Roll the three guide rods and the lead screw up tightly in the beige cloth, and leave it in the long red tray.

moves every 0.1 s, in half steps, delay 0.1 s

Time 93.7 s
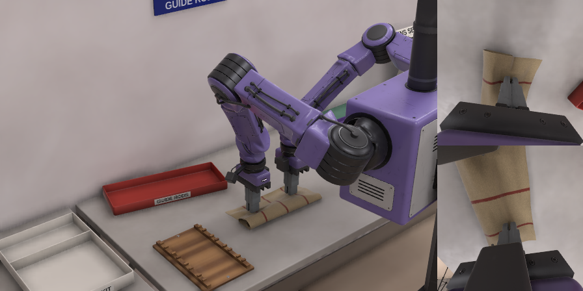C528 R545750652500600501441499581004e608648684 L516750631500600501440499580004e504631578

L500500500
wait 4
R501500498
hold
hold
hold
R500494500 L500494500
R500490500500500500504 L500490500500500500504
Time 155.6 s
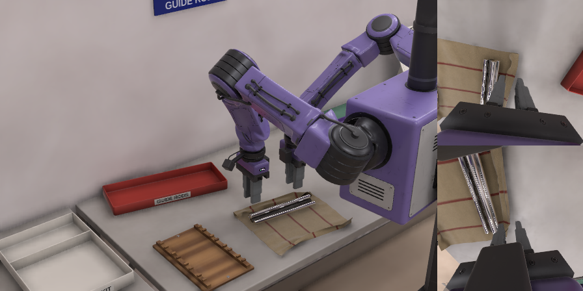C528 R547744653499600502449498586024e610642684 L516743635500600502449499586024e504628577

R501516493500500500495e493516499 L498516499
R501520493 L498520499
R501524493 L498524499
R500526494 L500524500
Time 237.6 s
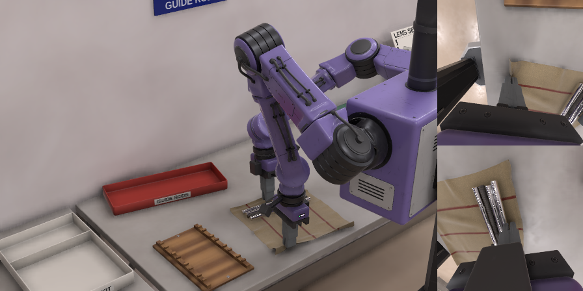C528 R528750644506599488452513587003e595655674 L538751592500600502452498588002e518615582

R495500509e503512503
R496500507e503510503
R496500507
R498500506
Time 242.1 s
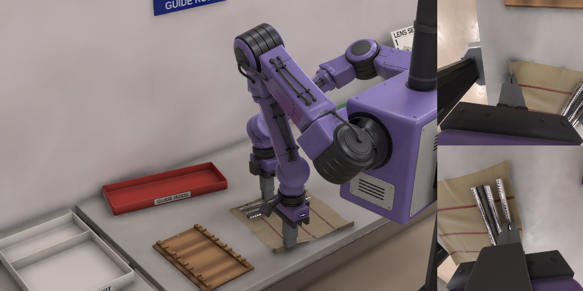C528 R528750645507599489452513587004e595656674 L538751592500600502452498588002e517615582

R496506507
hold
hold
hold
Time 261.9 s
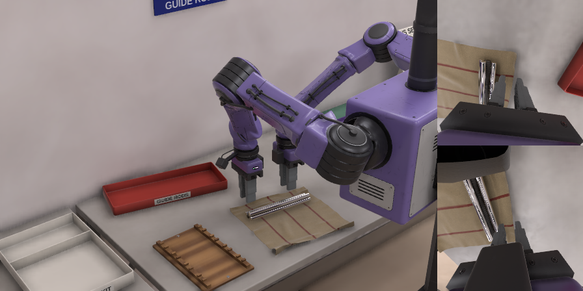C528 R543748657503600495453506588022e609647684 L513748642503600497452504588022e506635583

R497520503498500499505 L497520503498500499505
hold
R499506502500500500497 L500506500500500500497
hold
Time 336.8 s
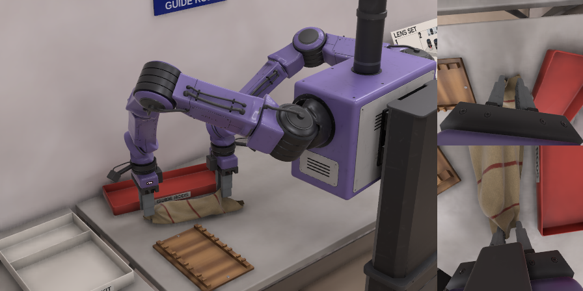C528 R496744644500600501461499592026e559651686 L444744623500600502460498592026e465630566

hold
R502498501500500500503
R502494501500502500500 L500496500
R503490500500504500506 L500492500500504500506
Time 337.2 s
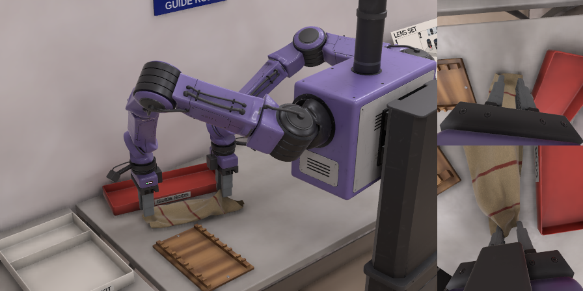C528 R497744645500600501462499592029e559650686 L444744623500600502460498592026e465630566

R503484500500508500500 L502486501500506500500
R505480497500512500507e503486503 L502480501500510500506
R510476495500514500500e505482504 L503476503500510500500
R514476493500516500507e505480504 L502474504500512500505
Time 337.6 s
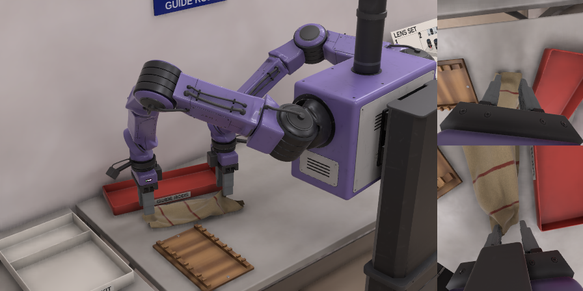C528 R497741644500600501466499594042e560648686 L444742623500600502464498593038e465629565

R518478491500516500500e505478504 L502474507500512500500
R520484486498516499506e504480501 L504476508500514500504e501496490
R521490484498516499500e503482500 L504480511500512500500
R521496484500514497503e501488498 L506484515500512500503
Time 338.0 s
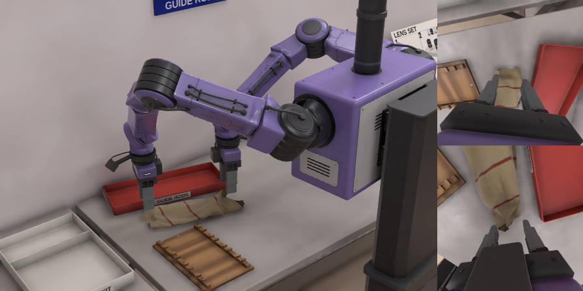C528 R500738642500600500477500597055e561644687 L444737624500600502472498596047e465628563

R517500486501512498500 L504490514500510500500
R515502489500510500500 L504494514
L502496507500504500500
L502498504
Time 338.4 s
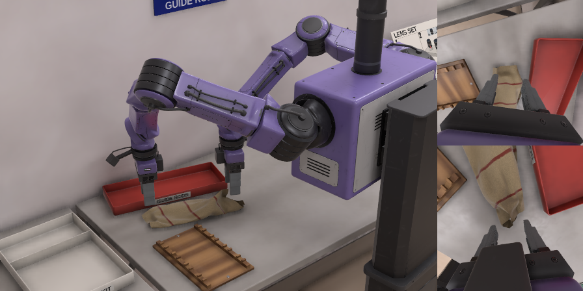C528 R503738640501600501483500598058e561643687 L445736626500600502476498597050e465627564

hold
hold
R498506499
R497514497500500500503
R495526496
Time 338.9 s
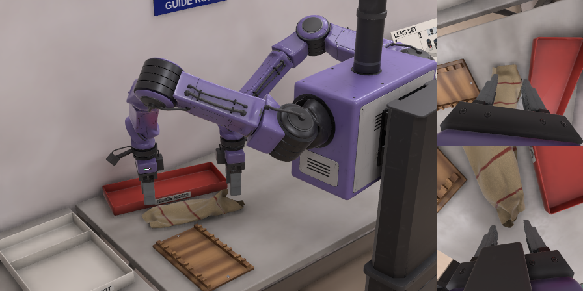C528 R503739640501600500483500599059e561643686 L445736626500600502477498597050e465627564

R494534498500500500495
R494540498
R494544495
R494542495e489532488
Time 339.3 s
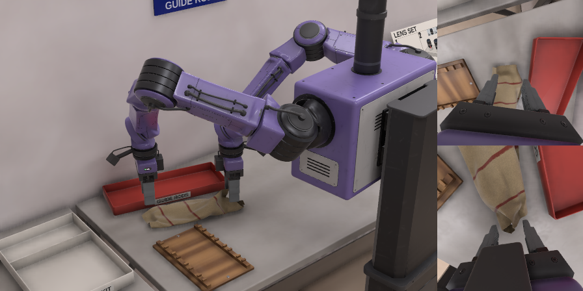C528 R502745639501600500483500599054e559647684 L445736626500600502477498597050e465627564

R494540498e491532489
R496534499e494530495
R496526499500500500503
R498514499500500500497
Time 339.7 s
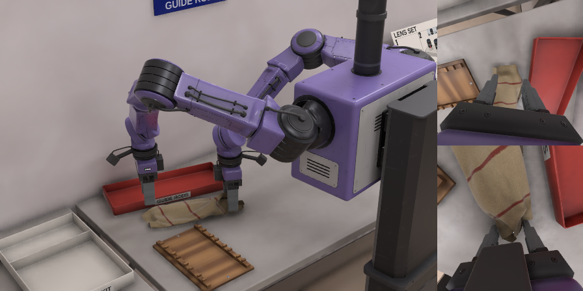C528 R501751639501600500483500599054e558651683 L445736626501600502477498597050e465628564

R500508500
R500502500
R500500500502500501493
hold
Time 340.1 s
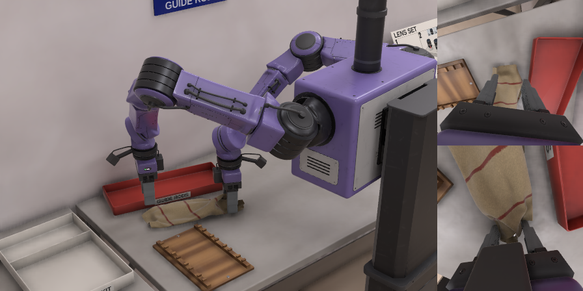C528 R501752639501600500483500599044e557653683 L445736626501600502477498597050e465627564

hold
hold
R501500498500500500490
hold
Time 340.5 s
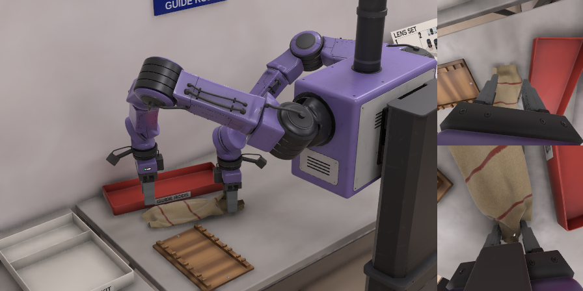C528 R501752639501600501483499599039e557652683 L445736626500600502477498597050e465627564

R500500500500500500490
hold
R500500500
hold
hold
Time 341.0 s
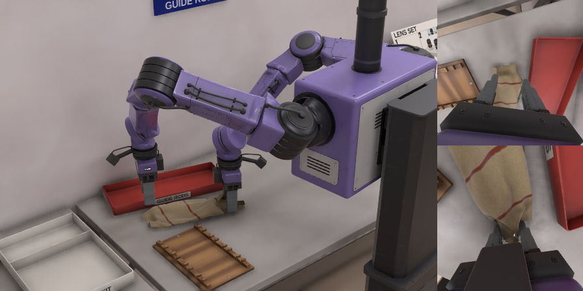C528 R501752639501600501483499599038e557652682 L445736626500600502477498597050e465627564

R504500501 L504498501
R506500502 L509498502
R512500505 L513498503
R516502509 L516498506
R521502512 L522498508
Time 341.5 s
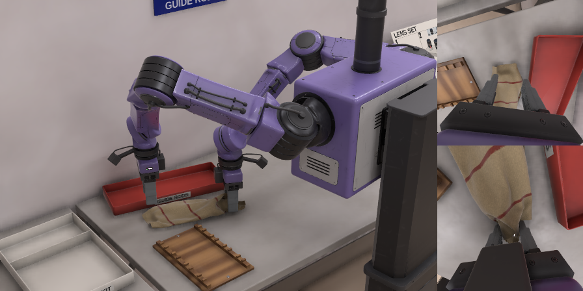C528 R502752639501600501483499599038e557652683 L446736627501600502477498597050e465626565

R522500514 L525498511
R526500516498498499500 L529498509500498500500
R528500516498496499500 L531498510500496500500
R530500517500492500500 L533498510500492500500
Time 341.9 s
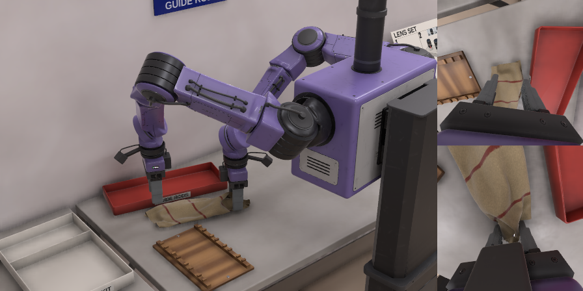C528 R505752641501600501483500598038e559650686 L451735628500600502476498597050e466625566

R533500517500486500500e519496527 L536500510500488500500
R534500518500482500500 L539500507500486500500
R534500518500480500500 L543498505500484500500
R533500520500478500500 L544496503500482500500
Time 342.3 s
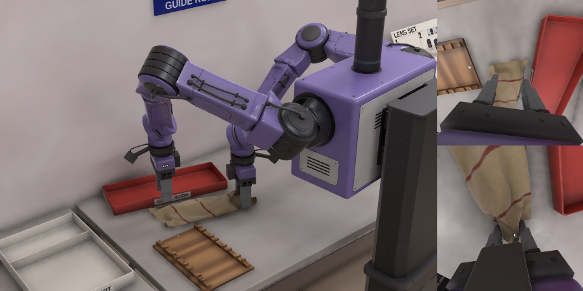C528 R511752644501600500475500597038e562649690 L457735630500600502470498595050e468622569

R533502520500478500500 L544496500500482500500
R534500521500478500500 L543498499500482500500
R536500522500478500500 L541498498500482500500
R535500524500478500500 L541498495498482499500
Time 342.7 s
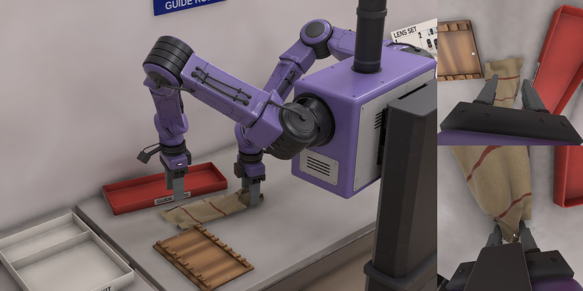C528 R516752648500600501463500593038e566648694 L464735630500600503460498591050e470618572

R532500524500480500500e526500528 L542498494500484497500
R530500523500480500500 L542496491501484498500
R530500520500480500500 L540498489500484500500e514482509
R527500520500480500500 L537496490500484500500
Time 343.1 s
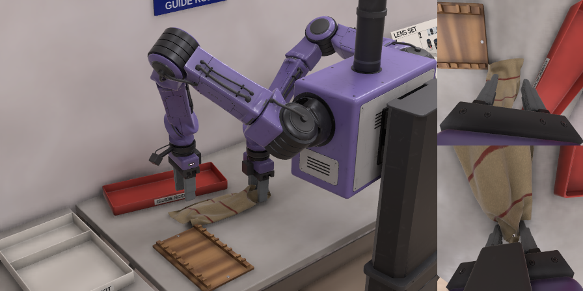C528 R522752652500600501450499587038e571647699 L472735628500600503449498586050e474614575

R527500520500482500500 L535498490500486500500
R524498521500484500500 L533500489500486500500
R522498521500484500500 L529500488500488500500
R519500518501486498500 L525500489500490500500
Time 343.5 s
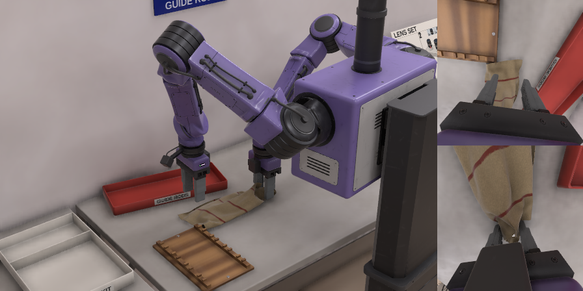C528 R526752655500600501443499582038e574646702 L476734627500600503443498582050e476612576

R517500517500488500500 L522500490498492499500
R515500513500490500500 L518502491498492499500
R511500512500492500500 L514502493
L508500496500496500500
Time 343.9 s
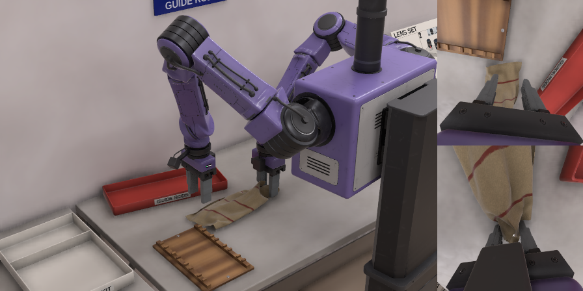C528 R529752658500600501437499578038e577645704 L480735625500600502438498579050e478609578

R505500504
hold
L501500498
hold
R500500500500500500504
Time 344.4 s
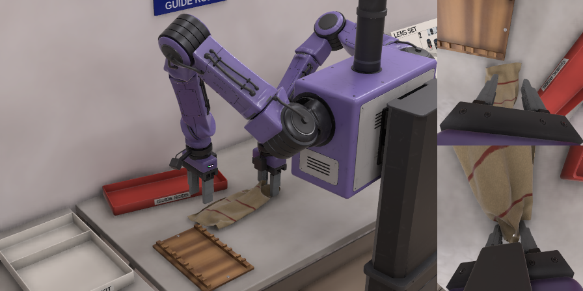C528 R529752658500600501436499577038e577645704 L481735624500600502438498578050e478609579

hold
R500500500500500500514
R500498500500500500504
R500498500500500500495
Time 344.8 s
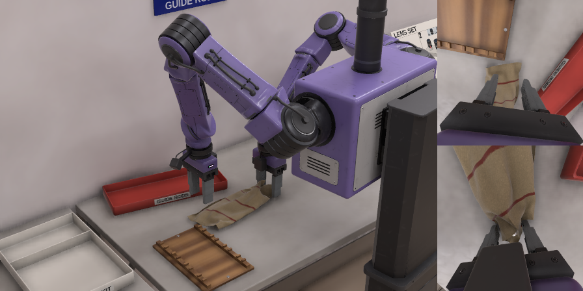C528 R530752658500600501436499577042e577645704 L481735624500600502438498578050e478609579

R500496500
hold
hold
R500498500
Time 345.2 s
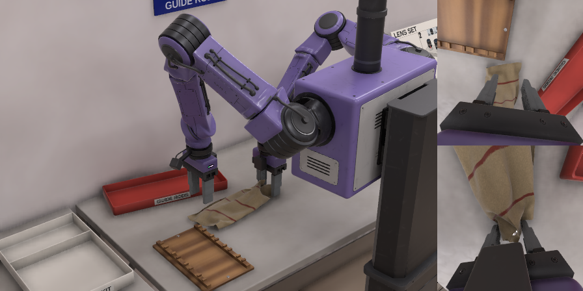C528 R530752658500600501436499577047e577645704 L481735624500600502438498578050e478609579

R498492499e505500504 L500502503500498500500
R498482499500498500500 L500502506500498500503
R497472500 L499504510500496500500
R494462500 L500504513500496500494
R489456501500498500500 L501506514500494500500
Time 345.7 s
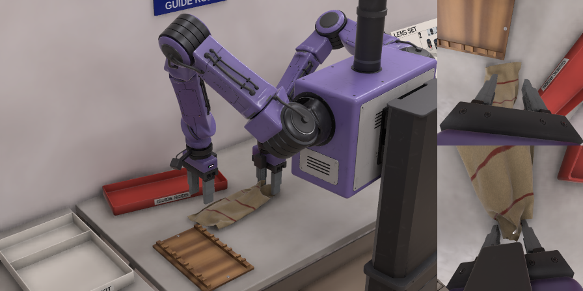C528 R529750658500600501436499577047e578644705 L481735625500600502437498578053e478609580

R482452500500496500500 L501506514500492500500
R470456501e500486497 L503506515500492500500
R460460501500496500503 L501506517500492500500
R453472503 L501506517500492500500
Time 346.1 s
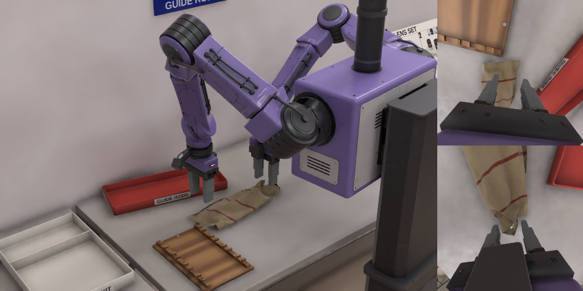C528 R526741659500600501434499575047e579639704 L481736628500600502433498575048e479610583

R451482503500496500495 L500508516500492500497
R451490503 L500508513500494500507
R456496500 L500506513500494500500
R463500500500498500500 L499504510
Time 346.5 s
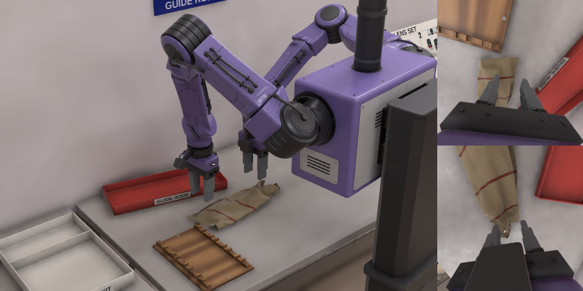C528 R517738659500600501433500574045e575640702 L481737631500600502430498572045e479612586

R472502500 L501502508500496500500
R482500500
R490500499500498500503
R497500500
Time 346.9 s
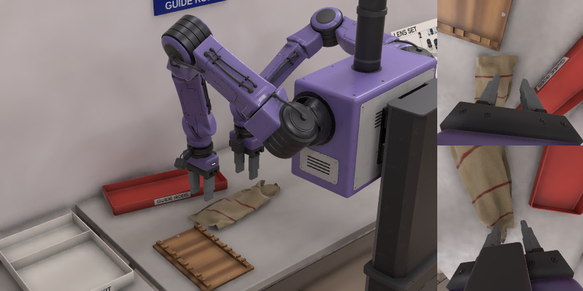C528 R513738659500600501432500574045e573641700 L481738632500600502429499570045e479612587

R500500500500500500496 L500500500
hold
hold
hold
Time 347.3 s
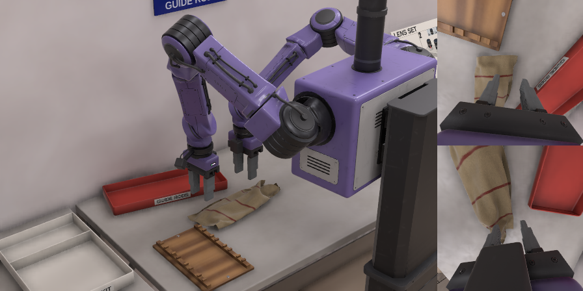C528 R512738659500600501432500573044e573641700 L481738632500600502429498570045e479612587

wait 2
R497500503 L497500503 B499500500
R496500505 L496500505 B497500500
R494500508 L494500508 B495500500
R492500509 L492500509 B493500500
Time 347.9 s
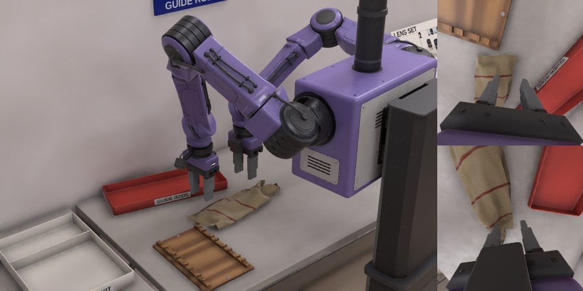C528 R512738659501600501432500573044e573641700 L481738632500600502429499570045e479612587

R487498512 L488498514 B492500500
R484500516 L484498516 B491500500
R482500519e499514502 L482500519 B489500500
R480500520 L480502517 B488500500
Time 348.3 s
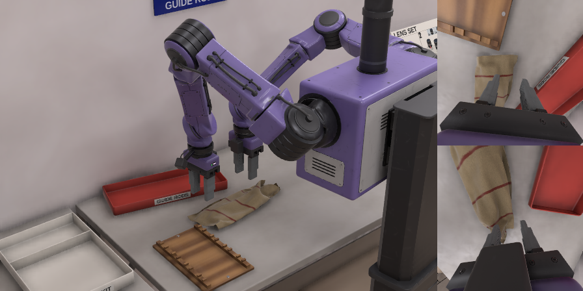C528 R513738659501600501432500573044e576642697 L481738632500600502429499570045e481614584

R480498520 L479500522 B487500500
R478498523 L478498523 B486500500
R477500525 L475498526 B484500500
R472500526 L474500525 B484500500
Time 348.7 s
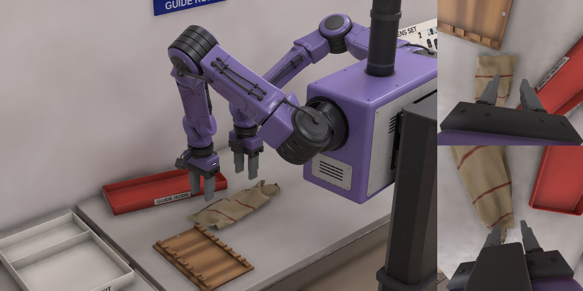C528 R513738659501600501432500573044e578644694 L481738632500600502429499570045e483616581

R472500526 L472500526 B483500501
R471500528 L471500528 B483500501
R471500528 L471500531 B482500500
R470500530e494518498 L470498530e489524501 B483500500
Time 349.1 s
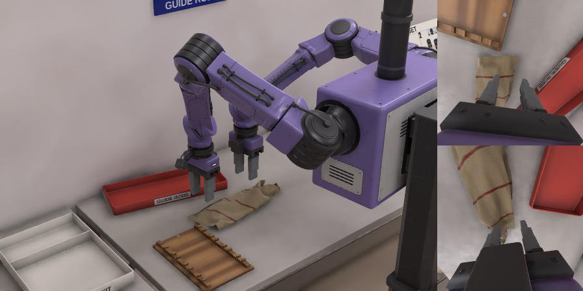C528 R513738658501600501432500573044e583646687 L481738631500600502429499570045e487620576

R470500530 L473500529 B482500500
R471500531 L470500530 B483500500
R473500529 L471500528 B483500500
R474498528 L471498528 B483500500
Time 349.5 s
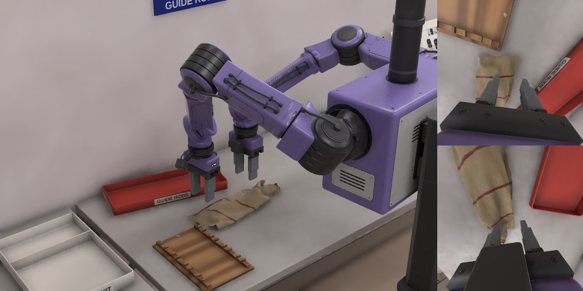C528 R513738658501600501432500573044e586649681 L481738631500600502429499570045e490624572

R472500526 L474500528 B483500500
R474500525 L475500526 B485500500
R475500523 L477500525 B486500500
R476500522 L477500525 B487500500
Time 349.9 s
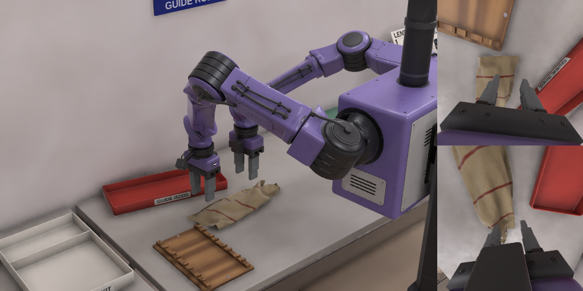C528 R513738658501600501432500573044e589651674 L482738631500600502429499570045e495627569

R479500522 L479500522 B488500500
R482500519 L482500519 B489500500
R483500517 L484500516 B490500500
R486500514 L487500512 B492500500
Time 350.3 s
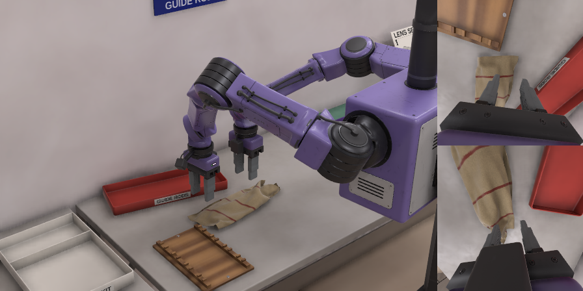C528 R513738658501600501432500573044e590652670 L481738631500600502428499570045e497629568

R490500512 L488500511 B494500500
R492500509 L491500511 B495500500
R494500508 L494500508
B498500500
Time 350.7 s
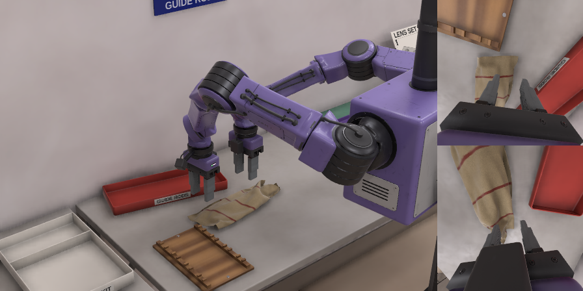C528 R513738659501600501432500573044e591654666 L481738632500600502429499570045e499631567

hold
hold
hold
R496504499498500499496 L500506503498500499496
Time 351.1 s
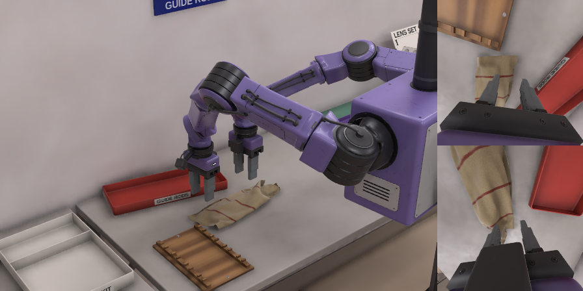C528 R513738659501600501432500573044e591654666 L481738631500600502429498570045e499631567

R493508496497500497490 L502512507498502499490
R487518494495500496500 L502520510497502497500
R485524493494500495492 L504526511497504497492
R485532493494500495500 L504534511495504496500
